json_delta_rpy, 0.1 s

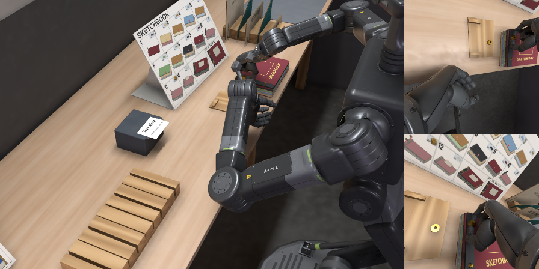R 478 -323 40, 0 1 -100, 94 -35 0, 4, tips 17 33 106, 18 60 108, 7 45 63, -10 43 56, -22 42 51. L 321 -135 89, -57 -73 -38, -57 1 82, 18, tips 15 -30 125, 21 -64 126, 4 -63 126, -12 -64 122, -27 -66 109. Base. Camera 5 1027 1016, 33 -68 -66, -90 -43 0

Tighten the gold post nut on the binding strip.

{"right": {"grip": 0.07, "thumb": {"thumb_x": 0.6, "thumb_y": -1.5, "thumb_z": 0.2}, "index": {"index_x": -0.3, "index_y": 1.4, "index_z": 0.3}}}
